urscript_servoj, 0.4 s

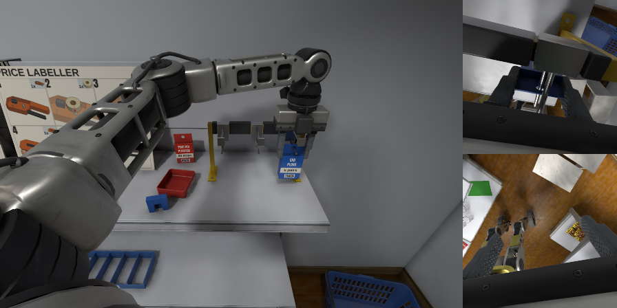R joints 134 67 -105 93 -71 115 -152, 389 -384 244, 0 0 -100, 0 -100 0, 110. L joints 103 35 -96 73 99 -95 77, 540 219 108, 0 1 -100, 64 -77 0, 55. Torso joints 482. Base. Head 41 32. Camera 108 58 377, 64 55 -53, 65 -76 0
servoj([2.3427, 1.1629, -1.8358, 1.6157, -1.2392, 2.0010, -2.6561]) # right
rq_move(0) # right
servoj([1.7952, 0.6111, -1.6738, 1.2670, 1.7304, -1.6509, 1.3437]) # left
rq_move(129) # left
set_torso([0.482])
set_base([0.000, 0.000, 0.0000])
set_head([0.7070, 0.5602])

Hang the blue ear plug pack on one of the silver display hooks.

servoj([1.7948, 0.6108, -1.6738, 1.2646, 1.7294, -1.6507, 1.3420]) # left
rq_move(144) # left
set_base([0.000, 0.000, 0.0003])
